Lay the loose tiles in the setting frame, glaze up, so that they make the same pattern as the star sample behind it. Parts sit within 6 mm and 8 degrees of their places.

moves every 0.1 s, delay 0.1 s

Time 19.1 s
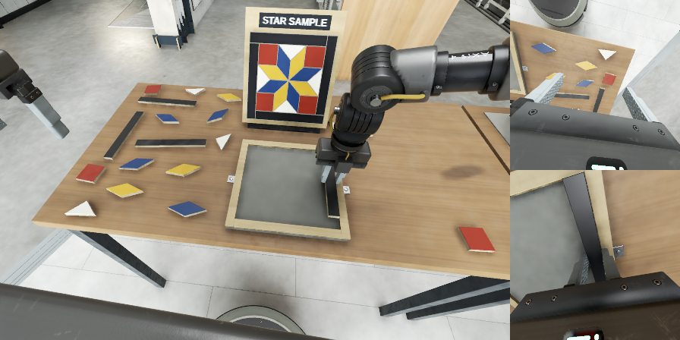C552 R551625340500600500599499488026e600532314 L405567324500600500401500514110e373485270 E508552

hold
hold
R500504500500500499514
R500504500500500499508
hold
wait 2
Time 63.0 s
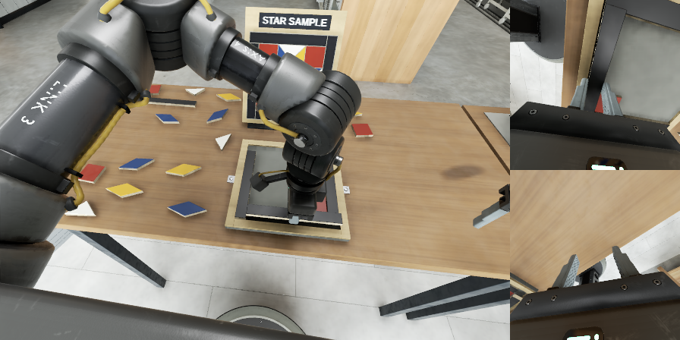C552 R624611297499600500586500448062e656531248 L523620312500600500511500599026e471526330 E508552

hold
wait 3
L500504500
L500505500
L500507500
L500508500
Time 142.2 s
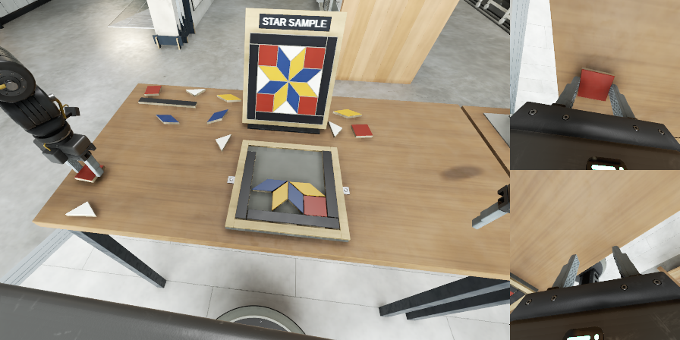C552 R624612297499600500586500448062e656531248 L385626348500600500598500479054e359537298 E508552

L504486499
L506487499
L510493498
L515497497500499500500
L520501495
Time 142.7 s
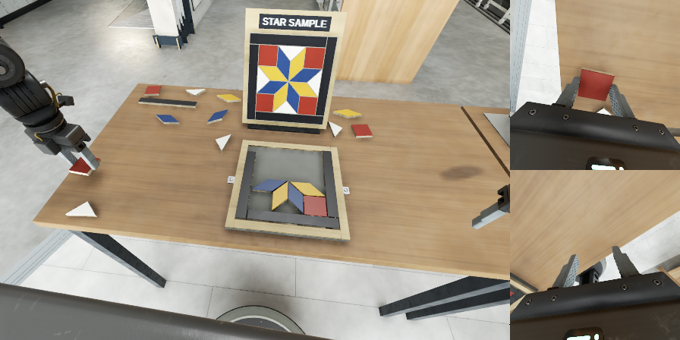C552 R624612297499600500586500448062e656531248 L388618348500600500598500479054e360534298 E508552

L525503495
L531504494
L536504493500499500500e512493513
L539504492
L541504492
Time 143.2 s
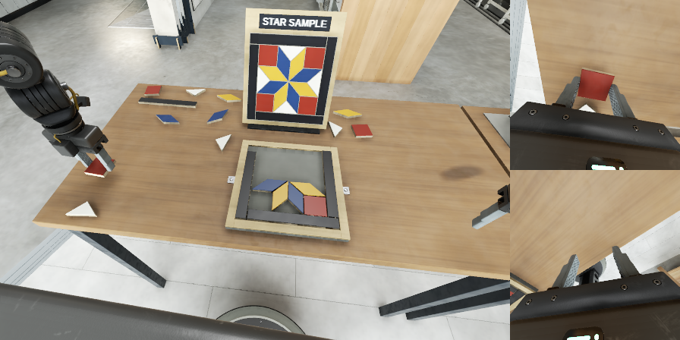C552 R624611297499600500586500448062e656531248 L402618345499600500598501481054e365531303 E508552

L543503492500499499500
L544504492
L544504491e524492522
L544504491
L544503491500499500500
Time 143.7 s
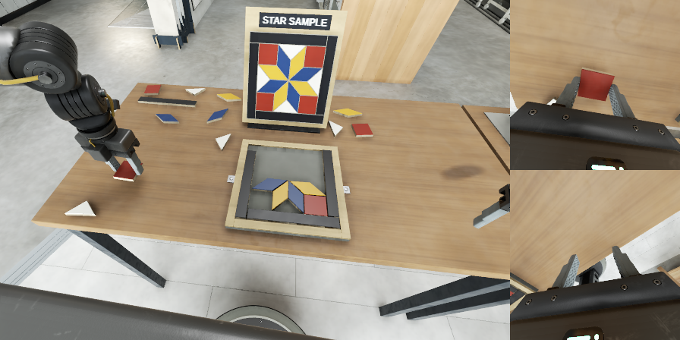C552 R624611297499600500586500448062e656531248 L425617341500600500598500482054e375528314 E508552

L544503491
L544503491
L543504491500499499500
L543504491e537493521
L543503492
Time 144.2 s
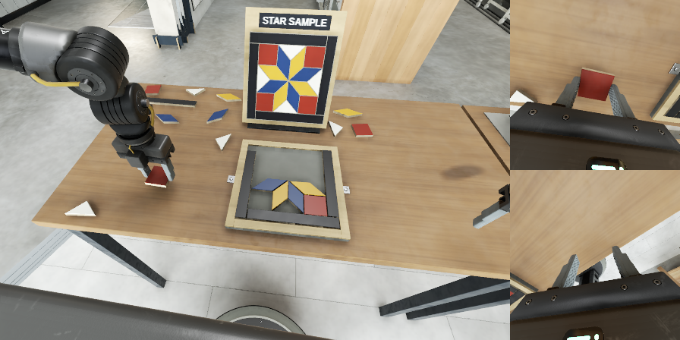C552 R624611297499600500586500448062e656531248 L444617337500600501599500484054e391526325 E508552

L544504491500499500500
L544505491
L544504491
L543504492
L543503492500499500500e544497510
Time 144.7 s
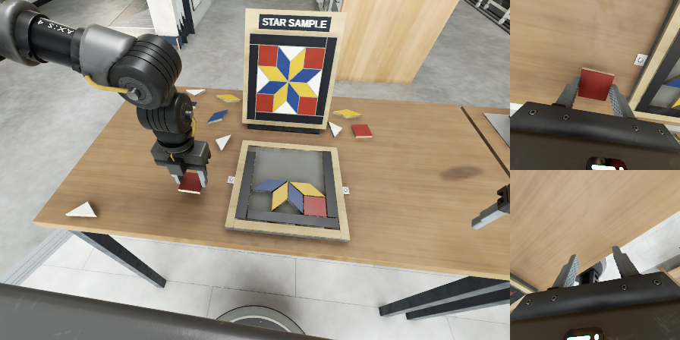C552 R624612297499600500586500448062e656531248 L465618333499600501599501485054e412525333 E508552

L543503492
L543503491500499500500
L543503491
L541503492500499499500
L538504493e538499501
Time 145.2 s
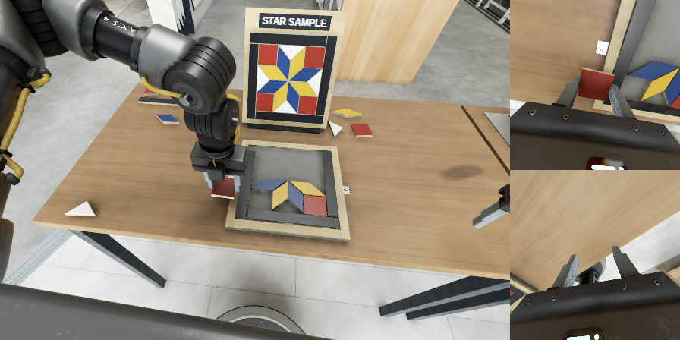C552 R623611297499600500586500448062e656531248 L486617329499600500599501486054e434524336 E508552

L533505493
L529505494500499500500
L524507495
L519508497
L513510497
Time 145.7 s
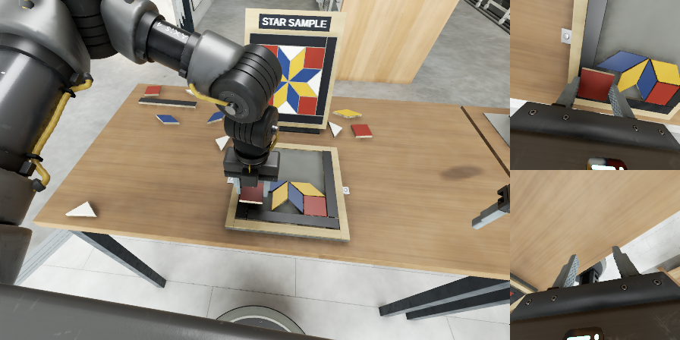C552 R624612297499600500586500448062e656531248 L501619326499600500599501488054e448525336 E508552

L508510498
L504510498
L502509500
L501507500
L500506500
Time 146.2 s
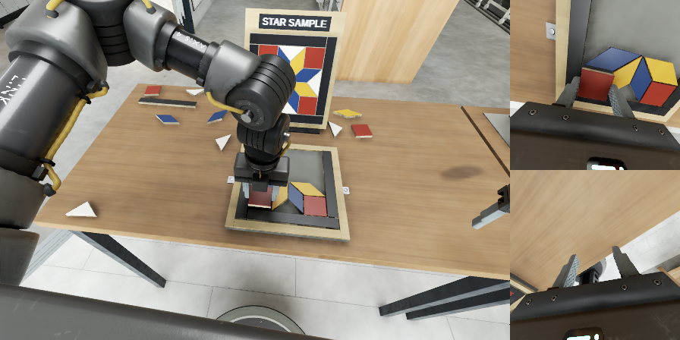C552 R624612297499600500586500448062e656531248 L504622325500600500599501488054e450528336 E508552

hold
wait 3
L500504500
L500505500
L500507500500499500500
L499508499
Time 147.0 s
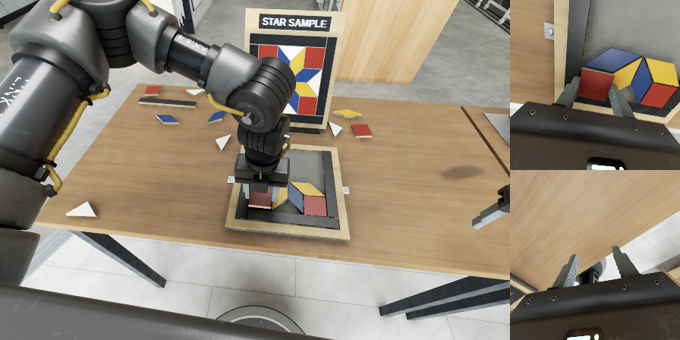C552 R624612297499600500586500448062e656531248 L504623325500600500599500488054e451528337 E508552

L499509499
L500509499
L500508500
L500507500
hold
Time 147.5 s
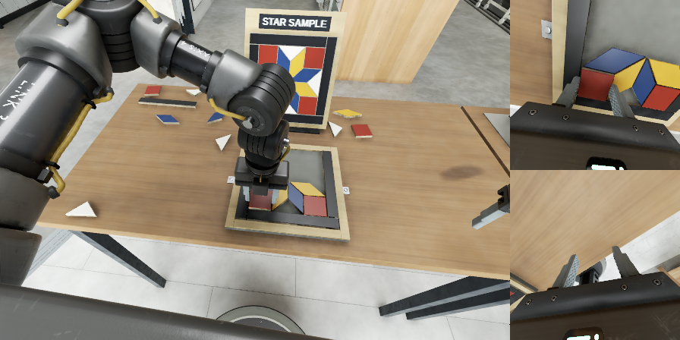C552 R624612297499600500586500448062e656531248 L504625325500600500599500489054e451530337 E508552

hold
hold
hold
L500504500500500500514
L500504500500500500508
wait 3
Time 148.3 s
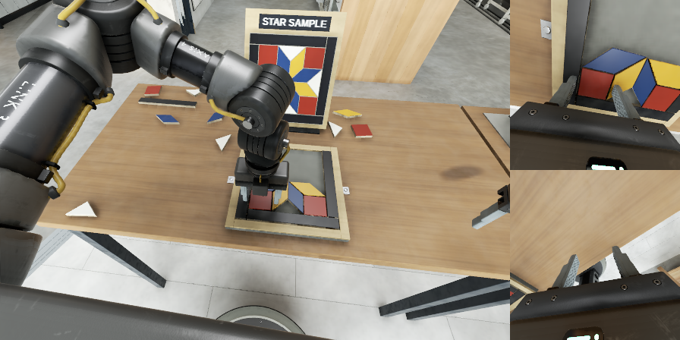C552 R624612297499600500586500448062e656531248 L504625325500600500599500489062e451530337 E508552

L499504500
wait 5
L500503500
L500502500
L500499500
L500496500
L499494500500501500500
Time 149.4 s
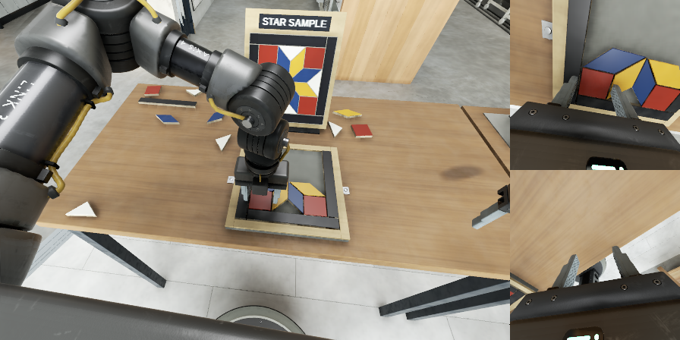C552 R624612297499600500586500448062e656531248 L504623325500600500599500489062e450529337 E508552

L498493500
L494493500500504500500
L490494500500507500503
L483497499500510500500
L476500498499513500500e477492499
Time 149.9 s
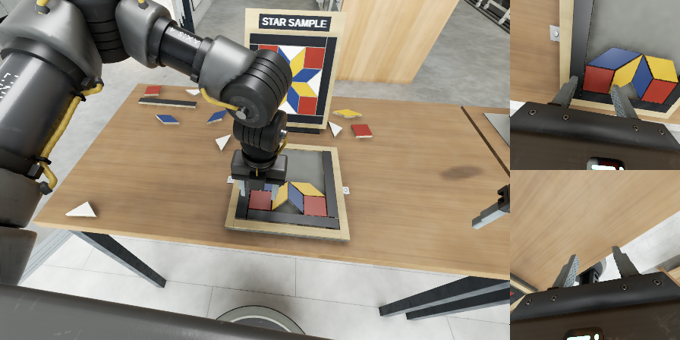C552 R623612297499600500586500448062e656531248 L501619325500600500598500482062e446525336 E508552

L467502498500515500496
L461504498500517500500
L455504498500517500496
L451505498499517500496
L448504499500517500500
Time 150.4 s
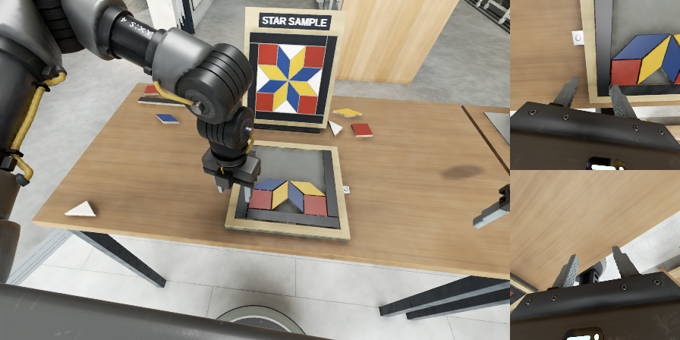C552 R623611297499600500586501448062e656531248 L484618324500600500590500457057e428523336 E508552

L448504499500517500500e448498491
L448504498500517500500
L448505497500517500500
L449505498500517500500
L448504498500517501503
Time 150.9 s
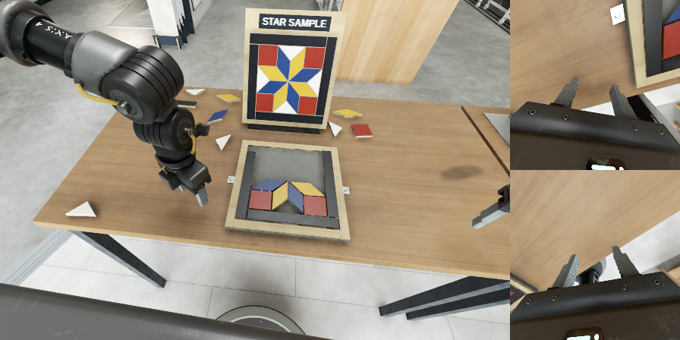C552 R624612297499600500586500448062e656531248 L459618323501600500574500433057e401524329 E508552

L449504498500517501500
L449504498500517501495e448505470
L449504498500517500500
L448503498500517500500
L448504497500517500500
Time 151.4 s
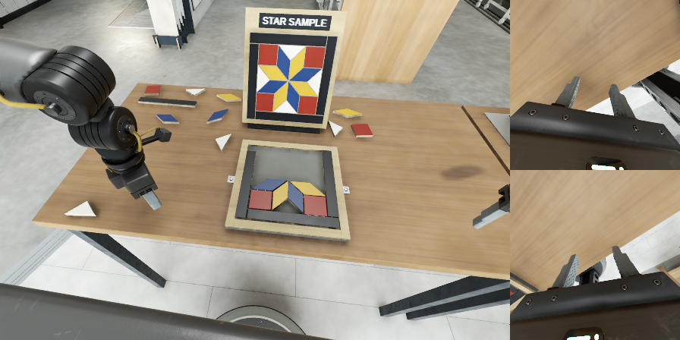C552 R623611297499600500586501448062e656531248 L434618322501600500552500415055e375528314 E508552

L449504498500517501500e457511459
L450505498500518501500
L451504499500518501500
L453504498500517500500
L456505499500517500500
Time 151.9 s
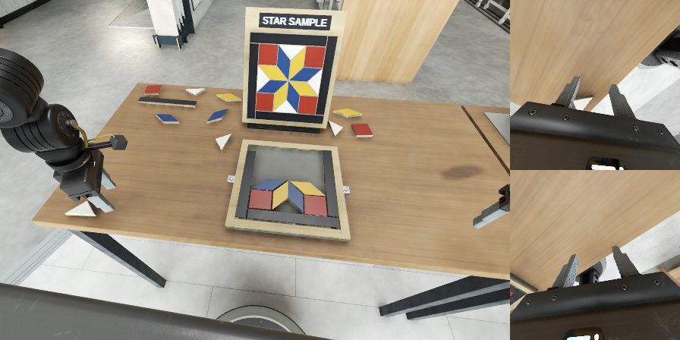C552 R624611297499600500586501448062e656531248 L410618321501600500525500403055e356535293 E508552

L462507499500517501500
L470509499500515501500
L479510500500512501500
L486511500500509501500
L492512500500506501500
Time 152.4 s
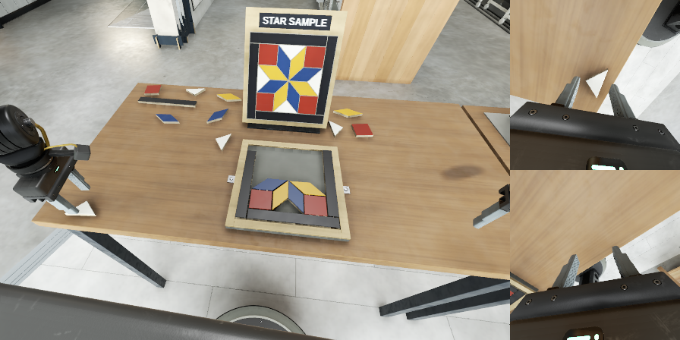C552 R624611297499600500586500448062e656531248 L394620321501600500501500400055e350542282 E508552

L495511500500503500500
L498508500
L499506500
hold
hold
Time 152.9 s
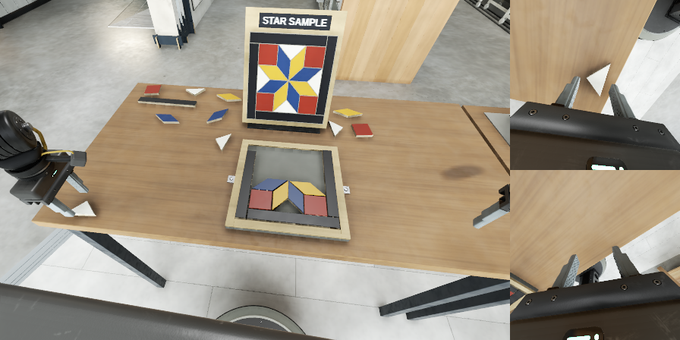C552 R624611297499600500586500448062e656531248 L393622321501600500497500400055e349543281 E508552

hold
L500505499
L501507499
L501511499
L501514499
L501516500e501500503
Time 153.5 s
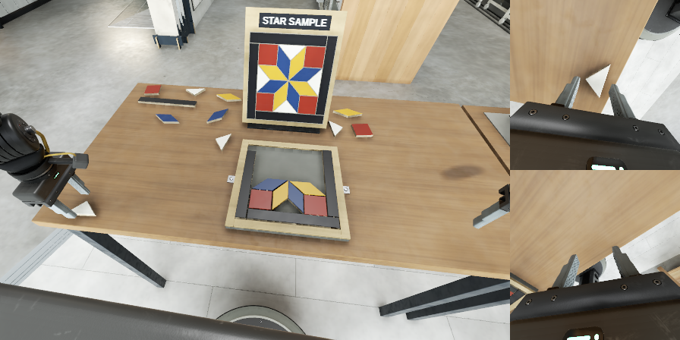C552 R624611297499600500586500448062e656531248 L393625321500600500497500400055e349543282 E508552

L500516500
L500513500
L500510499
hold
hold
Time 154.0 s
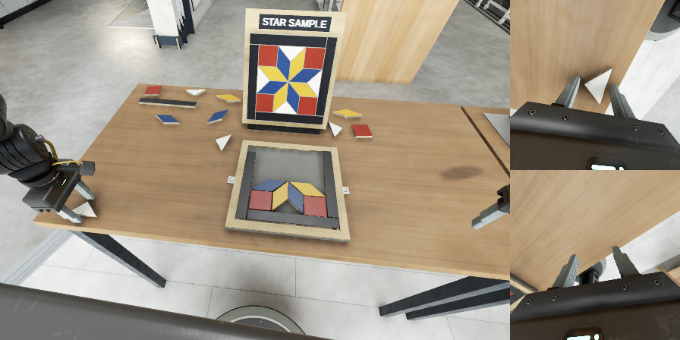C552 R624612297499600500586500448062e656531248 L393629320500600500497500400055e350545283 E508552

hold
L500504501500500500496
hold
L500504500
L500504499500500500496
hold
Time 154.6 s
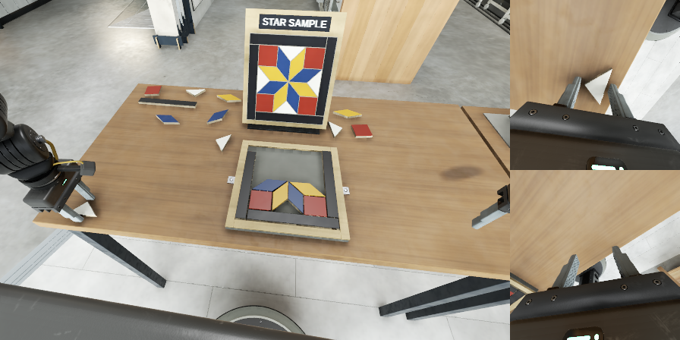C552 R624612297499600500586500448062e656531248 L393629321500600500497500400047e350545283 E508552

L500504500501500500496
hold
L500503500500500500496
hold
L500504500500500500496
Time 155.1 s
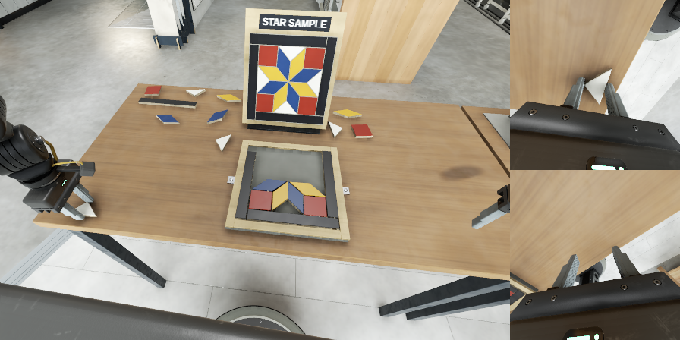C552 R624612297499600500586500448062e656531248 L393629321500600500497500400039e350545282 E508552

hold
L500504500500500500496
hold
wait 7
L500503500
L500501500
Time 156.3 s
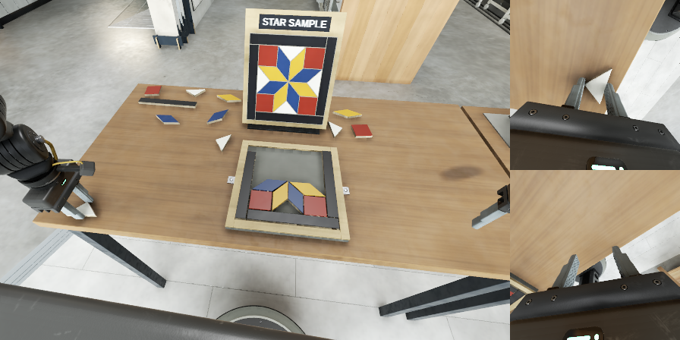C552 R624612297499600500586500448062e656531248 L393629321500600500497500400037e350545282 E508552

L500496500
L500492500
L500488500
L501487500
L503487500
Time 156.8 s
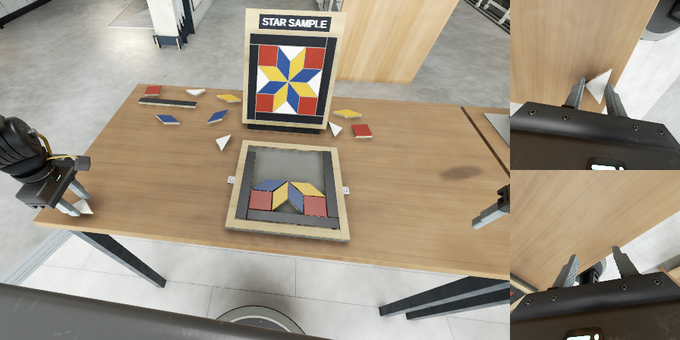C552 R624612297499600500586500448062e656531248 L393623321500600500497500400037e349543281 E508552

L506489500e503488503
L510492500
L514497499
L519501499500501500500
L524504500500501500500
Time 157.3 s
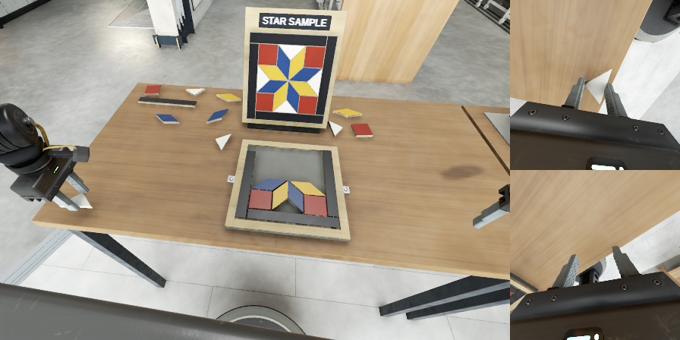C552 R624611297499600500586500448062e656531248 L398618320500600500497500400037e352538285 E508552

L530504501
L534504500
L539503500500501500500
L542503500e529482537
L544503500
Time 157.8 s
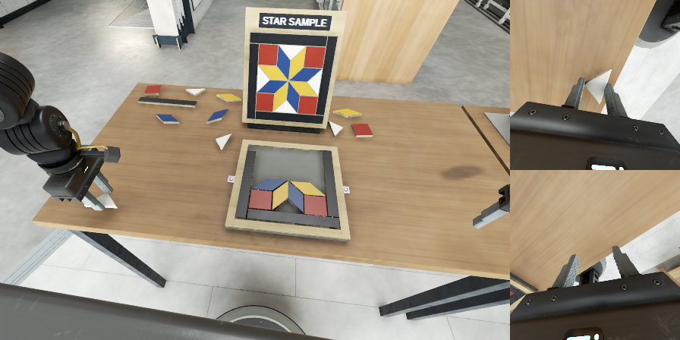C552 R624611297500600500586500448062e656531248 L415618321499600500496500400037e362531300 E508552

L545504500500501499500
L545504500
L545503500500501499500e542487534
L545503500
L544504500
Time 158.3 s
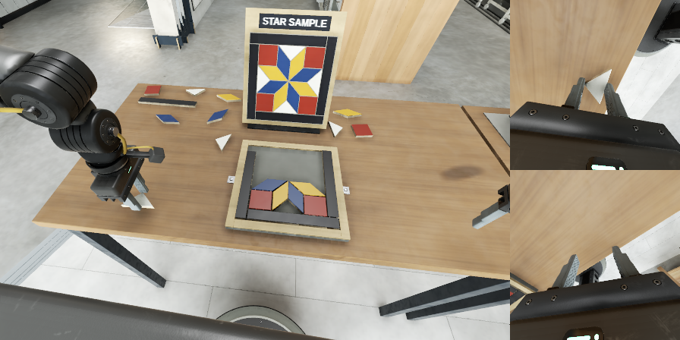C552 R624612297500600500586500448062e656531248 L439618321500600500494500400037e382524318 E508552

L544504499500501499500
L544504499
L545504499500501500500e550493522
L545504500
L545504500500501500500
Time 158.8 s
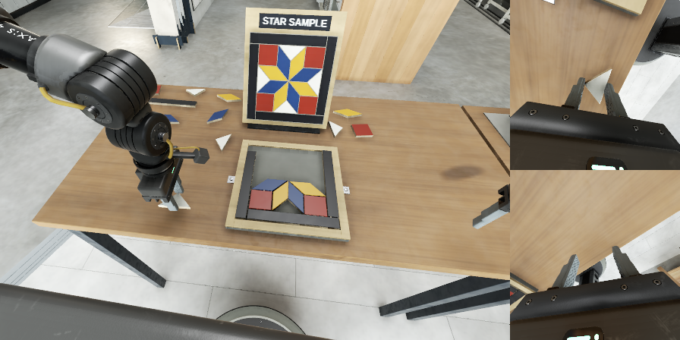C552 R624611297500600500586500448062e656531248 L459618320500600500493500400037e406521330 E508552

L545504500
L544504499e547497511
L544504499500501499500
L544503500
L545503500500501500500
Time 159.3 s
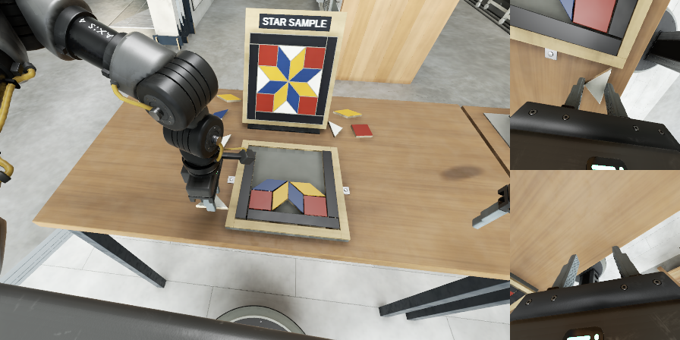C552 R624612297500600500586500448062e656531248 L480619320500600500492500400037e428521335 E508552

L545503500
L544504500500501500500
L544504500e541500497
L542503500
L540503500
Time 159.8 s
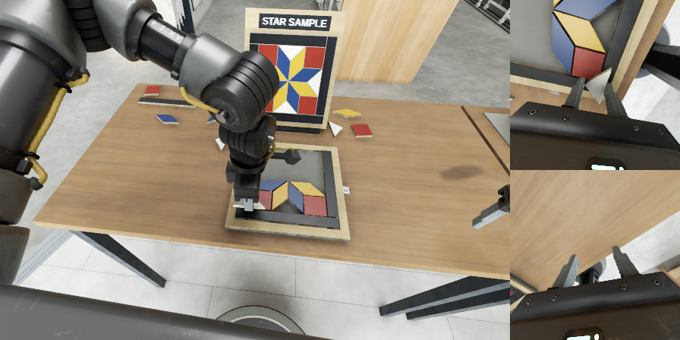C552 R624611297499600500586500448062e656531248 L502618320500600500491500400037e449521335 E508552

L537503499500501499500
L532504500
L527505500
L522506500
L518508500500501500500
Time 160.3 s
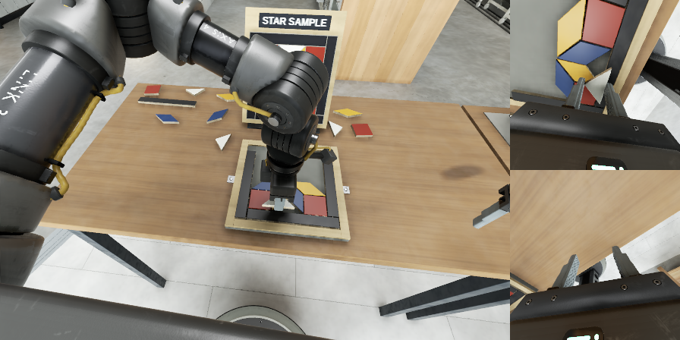C552 R624611297499600500586500448062e656531248 L517618320500600500490500400037e463523332 E508552

L512509500
L508510500
L504509500
L502509500
hold
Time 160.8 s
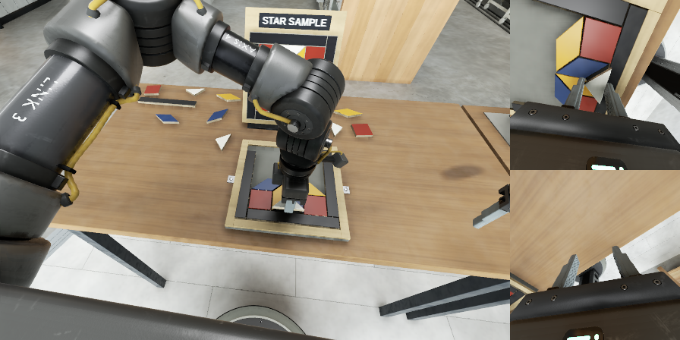C552 R624611297499600500586500448062e656531248 L521621320500600500489500401037e467525332 E508552

L500506500
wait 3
L499504500
hold
L499506500
L500507501501500500500
L500509501
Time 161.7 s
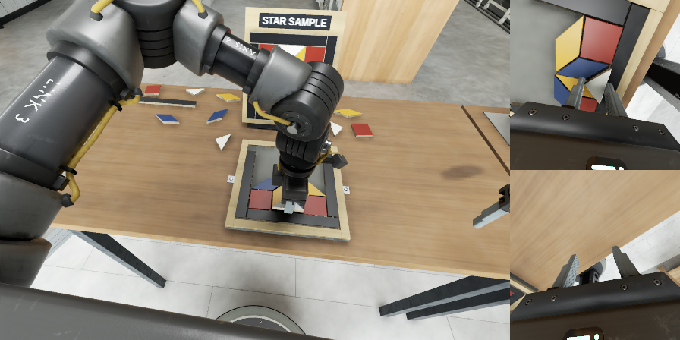C552 R624611297499600500586500448062e656531248 L521622320500600500489500401037e467526332 E508552

L500509500
L499509500
L499508500
hold
L500505500
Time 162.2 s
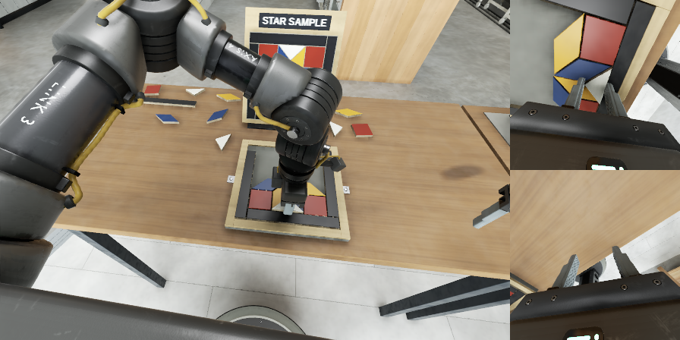C552 R624611297499600500586500448062e656531248 L521624321500600501489501401037e467528332 E508552

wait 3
L500504499
hold
hold
L500504500500500500514
L500504500500500500508
hold
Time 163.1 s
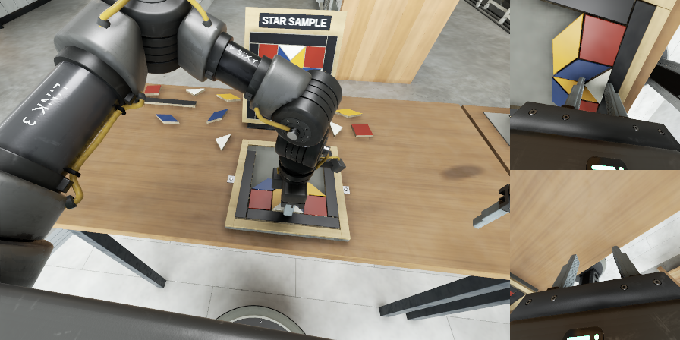C552 R624611297499600500586500448062e656531248 L521624321500600501489501401039e467528332 E508552

hold
hold
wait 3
L500503500
L500501500
L500498500
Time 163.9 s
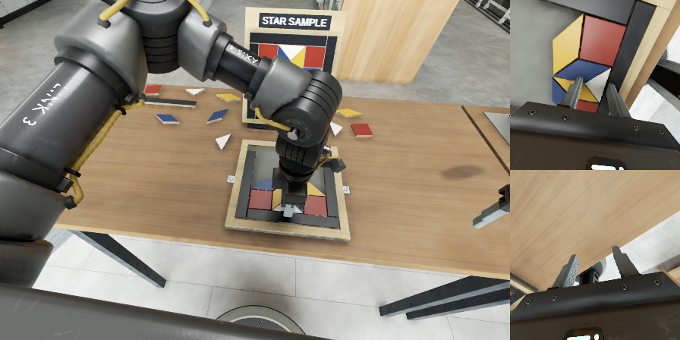C552 R624611297499600500586500448062e656531248 L521624321500600501489501401045e467527332 E508552

L499495500
L499493500500499500500
L498492502500497500504
L495493506500493500500
L490494512500488500503
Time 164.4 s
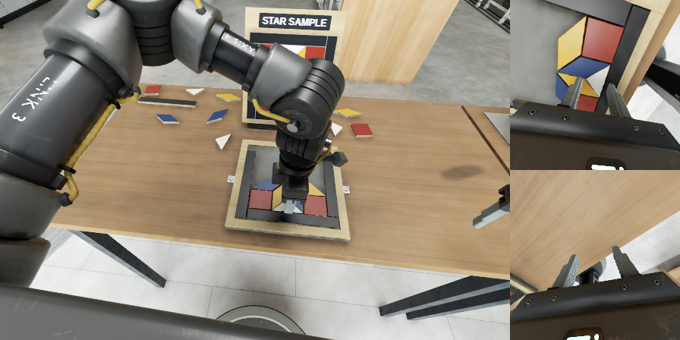C552 R624611297499600500586500448062e656531248 L520619322500600501493501400045e465524332 E508552

L484497519499484500500
L479500525499481500500
L474502531500480500500e472499507
L471503534500479500505
L471503536500479500500
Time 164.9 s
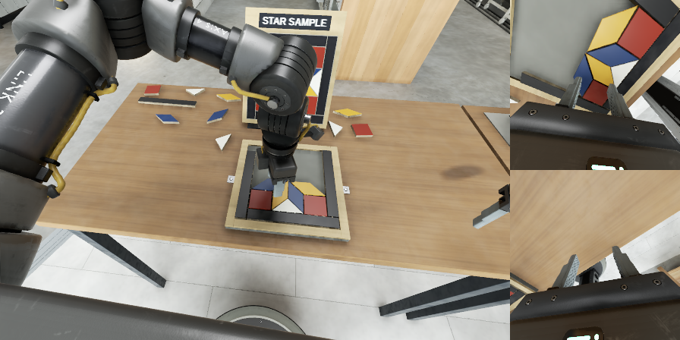C552 R624612297499600500586500448062e656531248 L510617334500600500524500403048e454524335 E508552

L471505536500479500507
L471504537500479500500
L471504537500480500500
L471504537500479500500
L472505536500480500500
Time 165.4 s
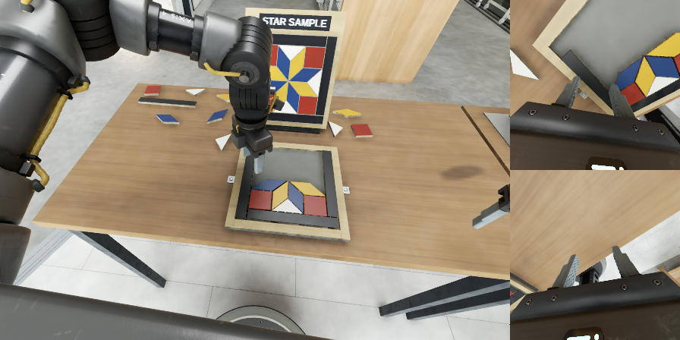C552 R624612297499600500586500448062e656531248 L496617352500600499556499417055e440526337 E508552

L472505536500479500500
L471505536500479501500
L471505536500479501500
L473505535501480500500
L474507533501480500500
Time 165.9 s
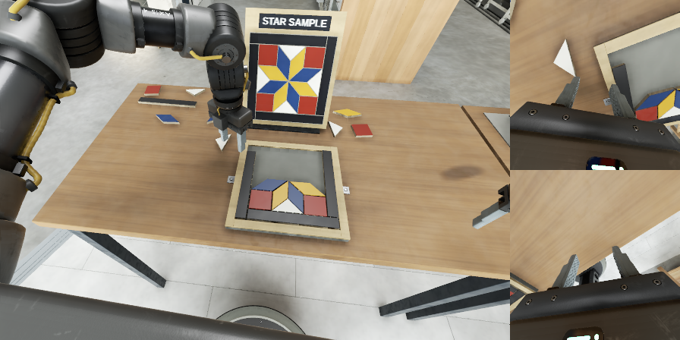C552 R624612297499600500586500448062e656531248 L482618369500600499581499442055e434529338 E508552

L477509529501480500500
L482512523500482500500
L487513517500485500500
L492513510500490500500
L496511505501494500500
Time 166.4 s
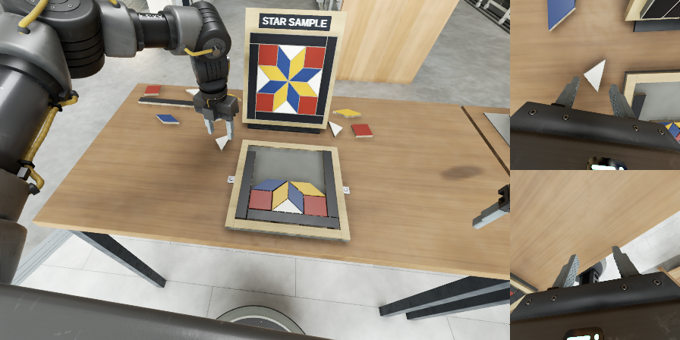C552 R624612297499600500586500448062e656531248 L474622380501600499594499467055e432534339 E508552

L499509501
L500506500
hold
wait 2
L500505500
L500507500500500501500
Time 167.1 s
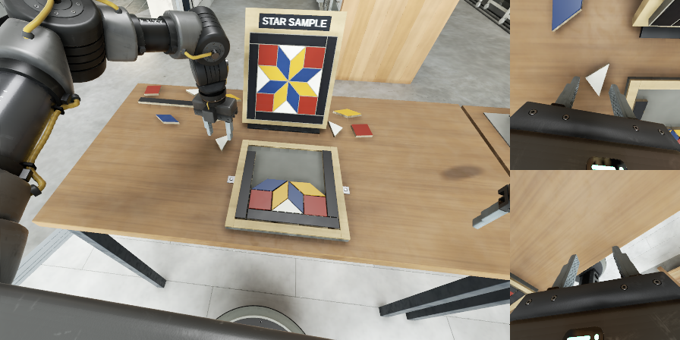C552 R624612297499600500586500448062e656531248 L474623380501600500595499468055e432535339 E508552

L500511500
L500514500
L500517500
L499517500
L499514500
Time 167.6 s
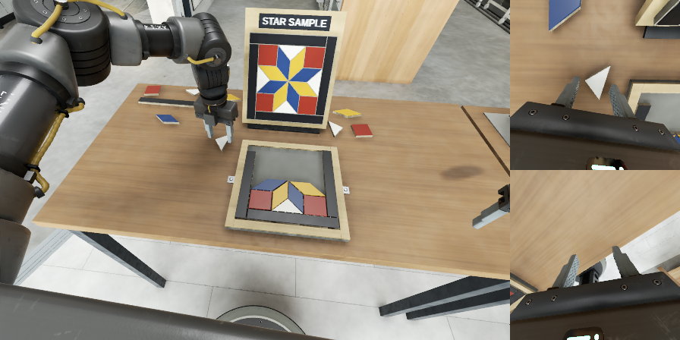C552 R624612297499600500586500448062e656531248 L474627380500600500595500468055e433538339 E508552

L500509501
L500506500
L500505500
hold
hold
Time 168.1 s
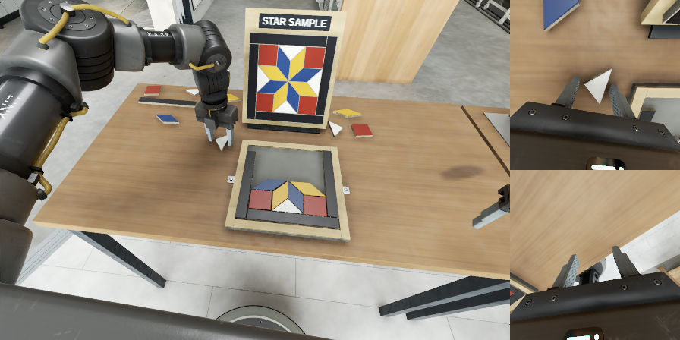C552 R624612297499600500586500448062e656531248 L474629380500600500595500468055e433539339 E508552

hold
L500504500500500500496
hold
L500504500500500500496
hold
L500504500500500500496
